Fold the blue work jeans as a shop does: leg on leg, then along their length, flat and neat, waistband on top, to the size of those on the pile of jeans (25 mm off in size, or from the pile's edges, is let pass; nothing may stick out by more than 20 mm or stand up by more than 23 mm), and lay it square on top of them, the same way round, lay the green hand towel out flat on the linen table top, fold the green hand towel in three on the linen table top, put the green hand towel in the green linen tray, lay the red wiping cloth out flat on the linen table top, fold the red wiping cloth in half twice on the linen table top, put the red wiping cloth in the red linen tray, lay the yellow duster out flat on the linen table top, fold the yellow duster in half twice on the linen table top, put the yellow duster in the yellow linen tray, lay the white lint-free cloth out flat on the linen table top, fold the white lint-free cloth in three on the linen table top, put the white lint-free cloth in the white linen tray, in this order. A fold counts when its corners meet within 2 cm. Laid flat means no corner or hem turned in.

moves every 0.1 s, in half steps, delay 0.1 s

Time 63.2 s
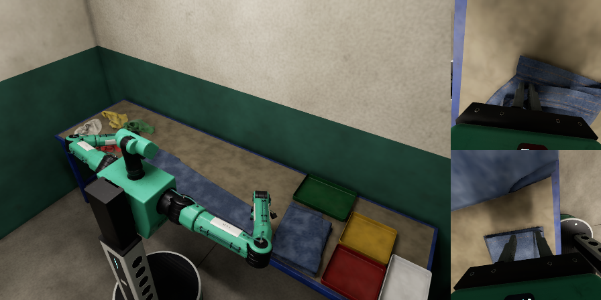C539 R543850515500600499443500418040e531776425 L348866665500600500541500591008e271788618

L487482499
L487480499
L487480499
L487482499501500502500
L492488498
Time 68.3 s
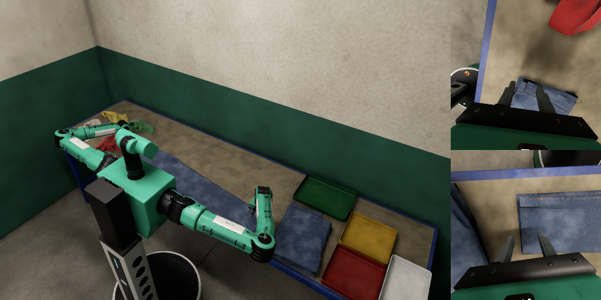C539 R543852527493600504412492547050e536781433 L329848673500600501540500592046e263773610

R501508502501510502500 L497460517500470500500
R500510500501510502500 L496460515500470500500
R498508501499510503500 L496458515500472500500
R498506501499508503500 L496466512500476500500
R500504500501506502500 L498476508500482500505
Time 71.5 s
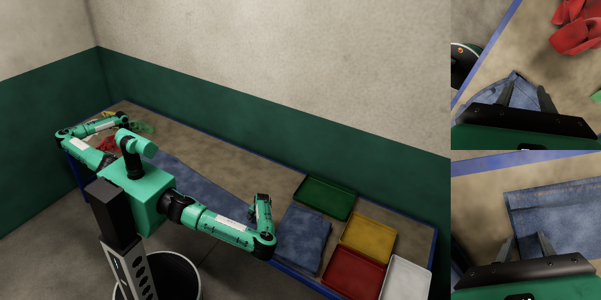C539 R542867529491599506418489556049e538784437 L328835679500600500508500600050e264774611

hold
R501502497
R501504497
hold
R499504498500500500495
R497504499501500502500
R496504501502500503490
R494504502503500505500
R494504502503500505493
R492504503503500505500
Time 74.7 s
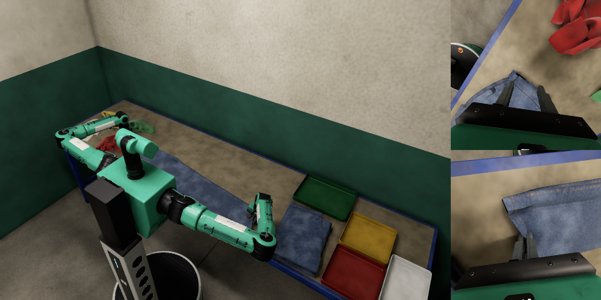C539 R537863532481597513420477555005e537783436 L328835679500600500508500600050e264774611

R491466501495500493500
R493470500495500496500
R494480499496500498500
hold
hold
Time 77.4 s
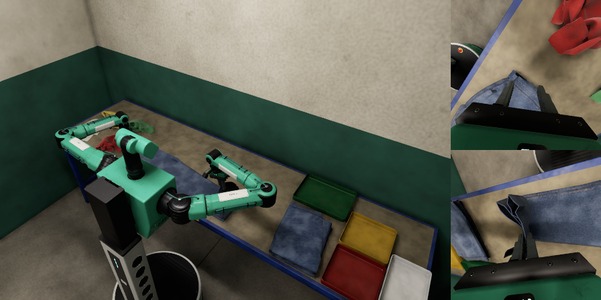C539 R494825561524596483421529554005e545772503 L328835679500600500508500600050e264774611

R445494536493500490500e455430597
R445498536493500490500e447430595
R445500536493500490500e437432592
R443502534493500490500e437452588
R445504533494500492500e439480581
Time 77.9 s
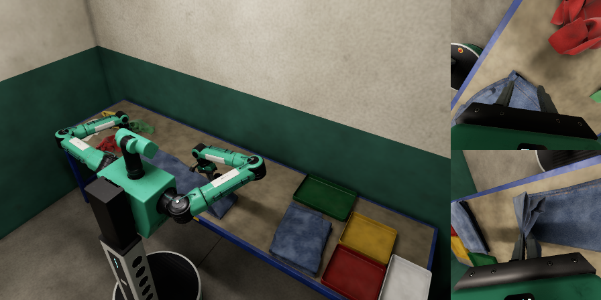C539 R479825572533591476425541551005e532753529 L328835679500600500508500600050e264774611

R445508533494500492500e436480576
R445512533494500492500e426474576
R445510536496500491500e426486573
R445512536496498491500e432506567
R446516535493498490500e424500562
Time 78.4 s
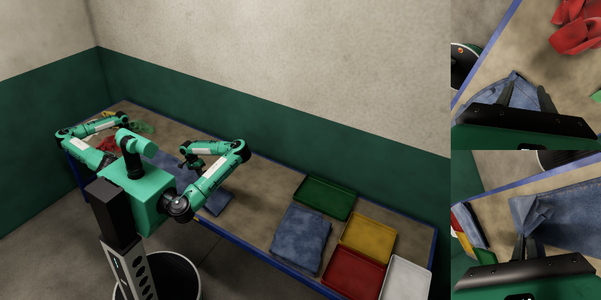C539 R464827582541586471429550549005e514747549 L328835679500600500508500600050e264774611

R448516534493500490500e415488559
R446518535494500492500e418500554
R447524532495500493500e428520550
R450530530495500493500
R453532530496500491500
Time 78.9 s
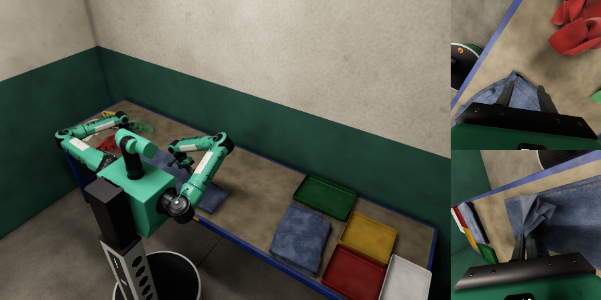C539 R449833592548581466433559545005e493748565 L328835679500600500508500600050e264775611

R453536530496500491500
R453536530497500492500
R453538527495498493500
R455540526495498493500
R458542527497500495500
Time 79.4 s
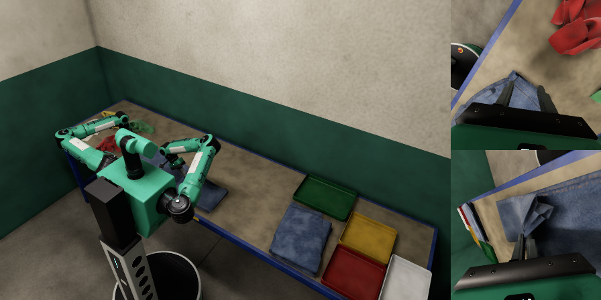C539 R438842600554575462438566543005e475759575 L328835679500600500508500600050e264774611

R459544526498500494500
R461544525499498496500e456584514 Le503504505
R468534517499498498500e482604505 Le502504503
R479526512499500498500e490600500
R491514504e492560498
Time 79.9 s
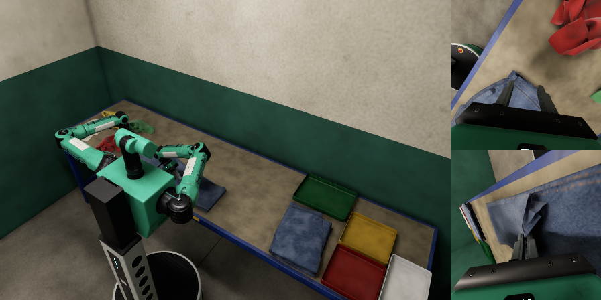C539 R426854607558571460441570540005e463778579 L328835679500600500508500600050e264774611

R496504498e494524499
hold
hold
hold
hold
R500498500
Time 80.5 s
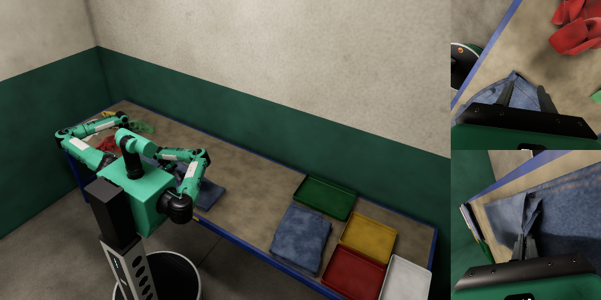C539 R424856609558571460441571540005e463786579 L328835679500600500508500600050e264774611

R493504505503500505500
R487510509507500510500
R485514513511502512500
R483512514511502512500
R488506508506500508500
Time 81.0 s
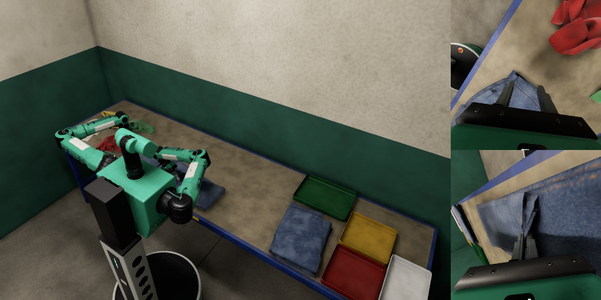C539 R421859611553577463437564544005e463787579 L328835679500600500508500600050e264774611

hold
R501498497501500502500
hold
hold
R497496499502500503519
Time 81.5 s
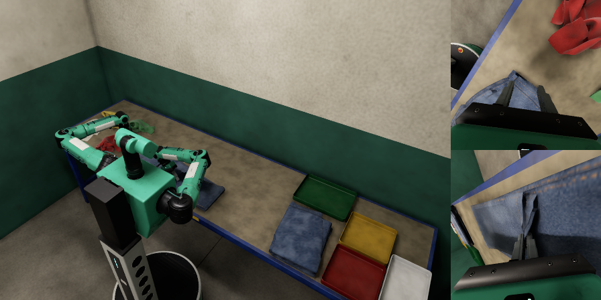C539 R420860612551579465435562545005e464787579 L328835679500600500508500600050e264774611

R494492502503500505521
R492488503505500507500
R491486504505500507500
R489484505505500507500
R487484506506500508505
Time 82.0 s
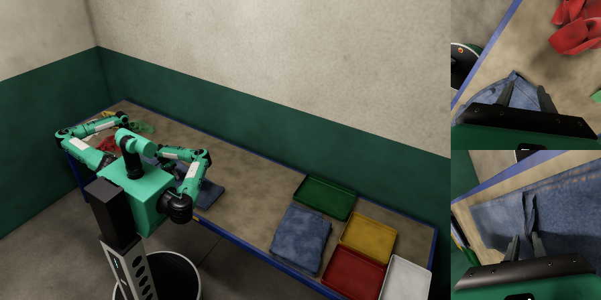C539 R418857614547582467432557546026e465786578 L328835679500600500508500600050e264774611

R487484506506500508500
R489484505506500505500
R489484505506500505500
R489486505505500507503
R491488504505500507500
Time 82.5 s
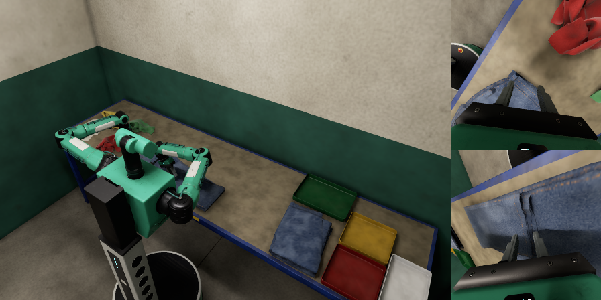C539 R415854616541587472429550549034e466784578 L328835679500600500508500600050e264774611

R494490502503500505500
hold
hold
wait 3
R503498498
hold
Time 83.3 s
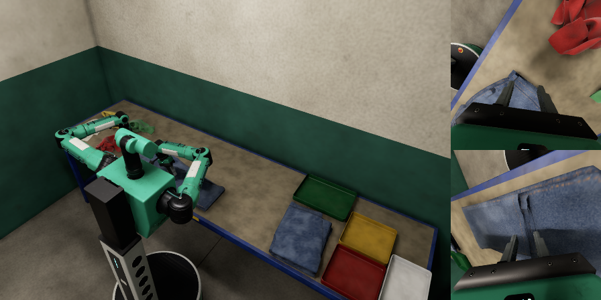C539 R414852617539588473427547550034e466783578 L328835679500600500508500600050e264774611

hold
hold
R500476493506500508500e518482497 L504500499500494500500
R504452488511500516500 L509502503500486500500
R517440479514500520500 L515502504500480500500
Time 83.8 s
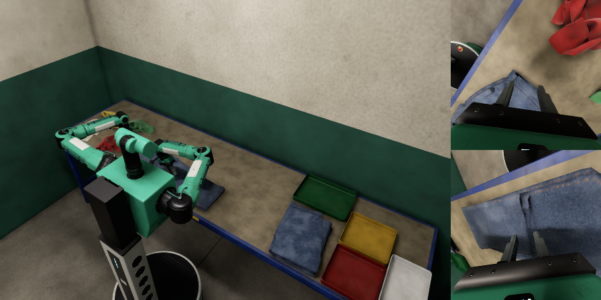C539 R414849616535590476426543551034e468782578 L329836679500600500505500600050e265774611

R530440467515500521503 L516504506500476500505
R553454454511500516500 L517506507500474500500
R571470444505502511504 L517506507500474500500
R577480439503502508500 L517506507500476500500
R579482438505500507500e592486443 L516506509501476502500e508516512
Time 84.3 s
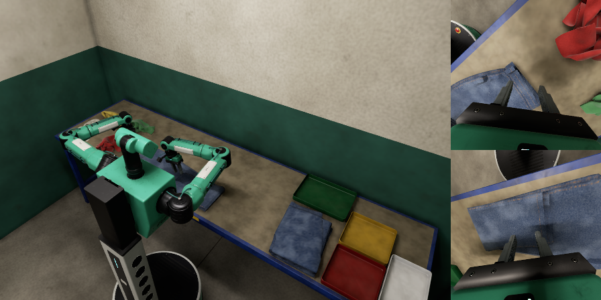C539 R427837606521597485421526555040e493775569 L333838682500600500482500598055e267779615

R579482435505500507500e590484437 L517506507503474501500e516528516
R579482435502500506505 L517504507502474499503e516532516
R582482439502500506500 L517508507500474500500e520528518
R579482442505500507503 L518504509500474500496
R580484440505500507500 L518506505500476500500
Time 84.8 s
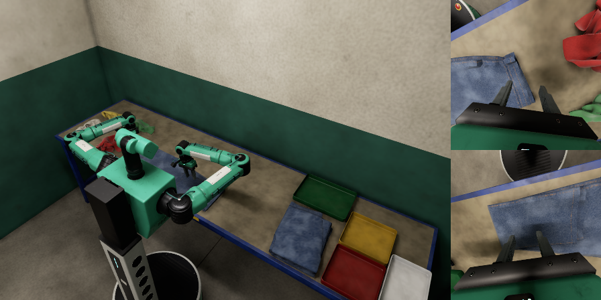C539 R448833590515598490419518556049e518772551 L338840685500600500459500591058e271785618

R579484435503500508500 L516508506500476500500
R578482436503500508500 L515508507500474500500
R578484436503500505505 L516508506500474500500
R579484438503500505500 L515512504500476500500
R578482441505500507500 L516516501499476498504
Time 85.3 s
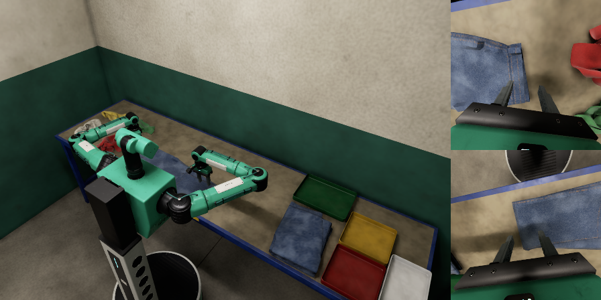C539 R470829573509599494418511556053e538772524 L342843687500600500439500579054e275790622

R578482441505500507500 L513522498497476495500
R579482438505502507505 L514528495495476493500
R577482439505502507500e517496374 L513530494495476493500
R575482440503500505500 L511530495493478493504
R561486451502500503500 L508524494495482493504
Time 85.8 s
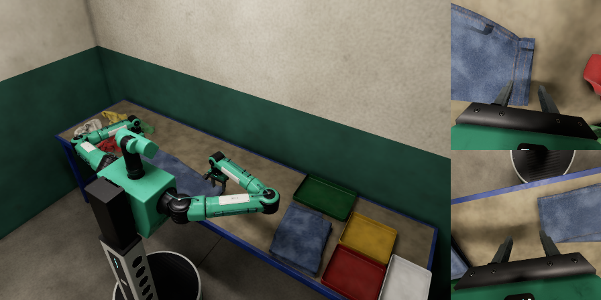C539 R491824558502600499418502557058e547772489 L346850687505600496423507563058e277794623

R544492465501500504500 L507518495497488495497
R524496481 L503508498499494498500
R508498494500500500504
hold
R499498498500500500497
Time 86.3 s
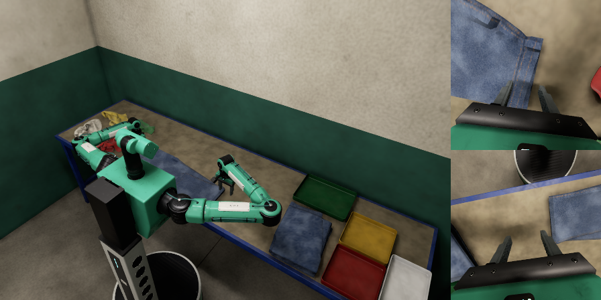C539 R499822552500600500418500557062e547773472 L347854686508599494418510556055e277795623

hold
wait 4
R499500498
hold
hold
hold
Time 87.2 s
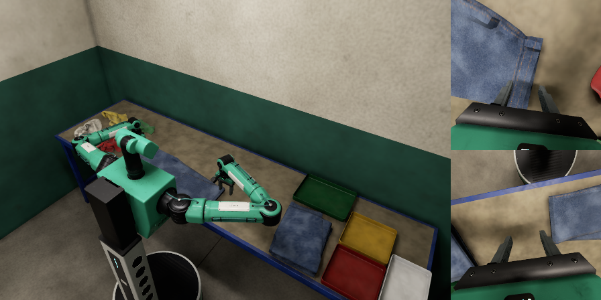C539 R499823552500600500418500557060e547773472 L347854686508600494418510557055e277795623

L500514493
L502528489501500502500
L501534487
R499498498 L500534490501500502500
L500534493
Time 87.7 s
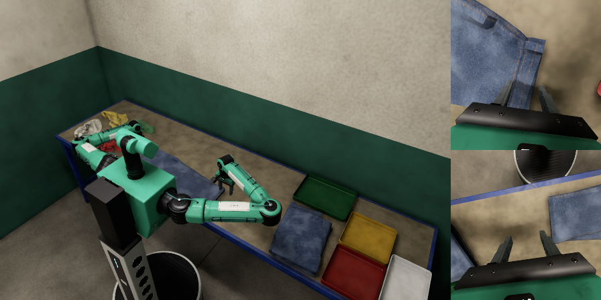C539 R499823552500600500418500557060e547773472 L347859685507600495418509557055e277796622

L501532494
L501518497
hold
hold
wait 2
L499502498
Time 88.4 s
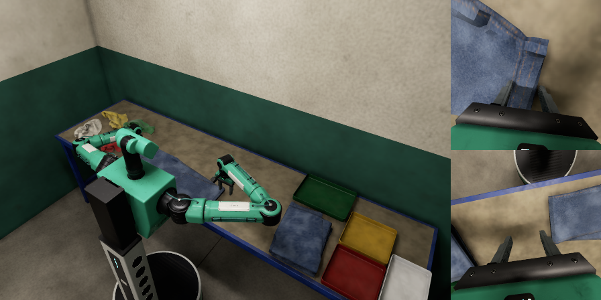C539 R499822552500600500418500557060e547773473 L347866684507600495418509557055e277798622

L499504498
L501504497
L502504499
hold
hold
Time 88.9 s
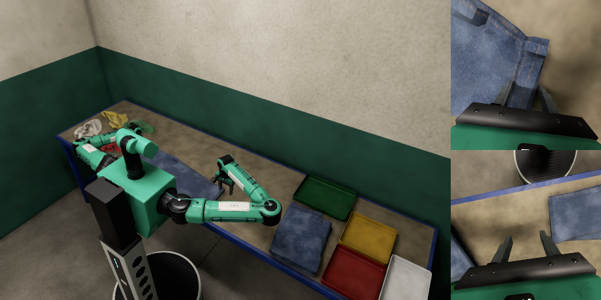C539 R499822552500600500418500557060e547772473 L347867684507600495418509557055e278799622

L499502498
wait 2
L499504498
L501504497501500502494
L502504496500500500500
L502504496498500497493
L502504496498500497500
L502504496498500497492
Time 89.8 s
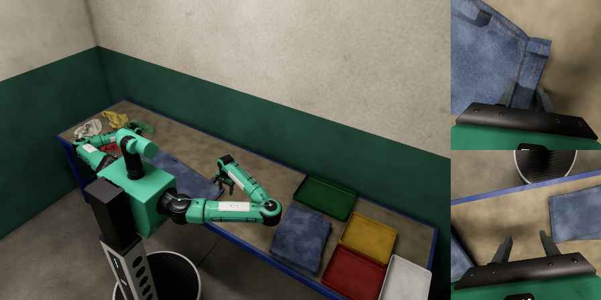C539 R499822552499600500418500557060e547773473 L348867684509599494418511557044e278799622

L504504495498500497500
L504504495498498497494
L505504494498500497500
L504504495498500497493
L504504495498500497500
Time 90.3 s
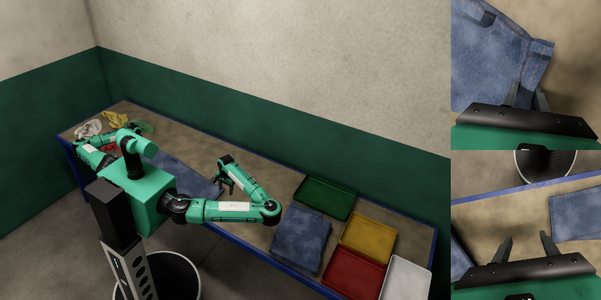C539 R499822552500600500418500557060e547773473 L349867683512599492419515556032e278799622

L504504495498500497492
L505504494497500495500
L504506495497500495493
L504504495498500497500
L504504495498500497494
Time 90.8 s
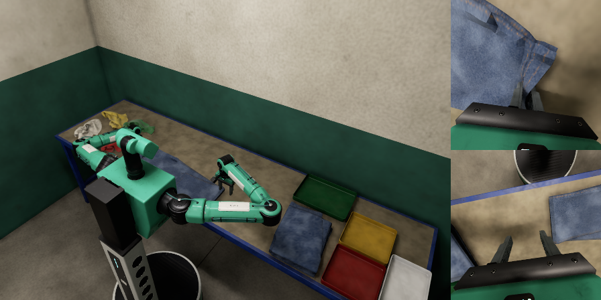C539 R499822552500600500418500557060e547773473 L351866682517598489419520556014e277799622

L504504495498500497500
L504504495498500497495
L504504492497500495495
L504504492497500495495
L504504495499500498495
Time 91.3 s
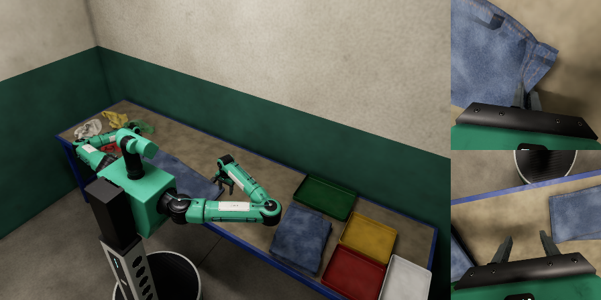C539 R499822552500600500418500557060e547773473 L351866682520597487420524555009e277799622

L502502496500500500495
hold
L501504497
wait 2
L502498496
L504490495501500504500
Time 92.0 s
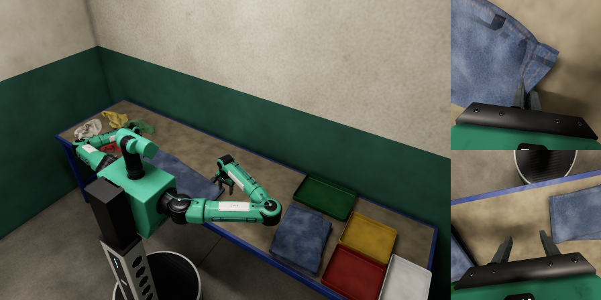C539 R499822552500600500418500557060e547773473 L352866681521597486420525555009e277799622

L504482495502500506500
L505476494503500505500
L505472494503500505500
L505470494505500507500
L505472494505500507500
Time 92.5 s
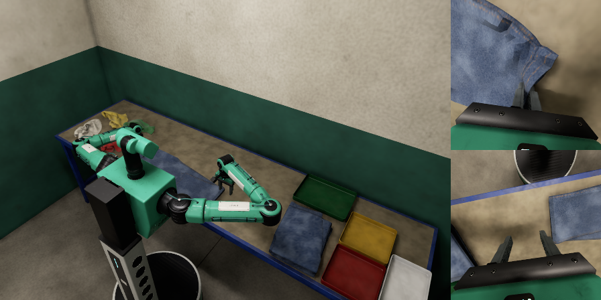C539 R499822552500600500418500557060e547773473 L353862681517598488419520555009e277798622

L504474495503500505500
L504478495503500505500
L504482495
L502490496501500502500
hold
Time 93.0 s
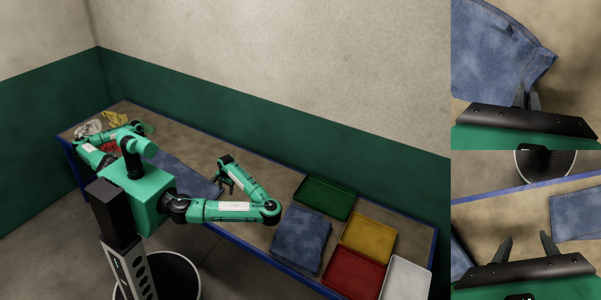C539 R499822552500600500418500557060e547772473 L354856680512599491418515556008e278797623

hold
hold
R515500487 L507484493502500503500
R532500476501500502500 L515466487505500507500
R547500465503500505500 L525450480507500510500
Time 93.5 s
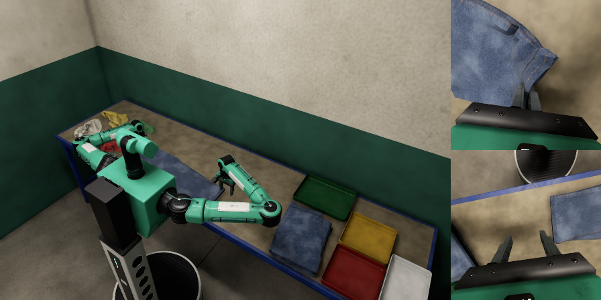C539 R500822551500600500418500557060e547773471 L355855679511599492418514556008e278797623

R555500460505500504500 L530442477508500512500
R558502457505500504500 L535440476508500512500
R558502457503500505500 L536444475508500512500
R558502457503500505500 L538450471507500510500
R560500456503500505500 L543454468506500508500
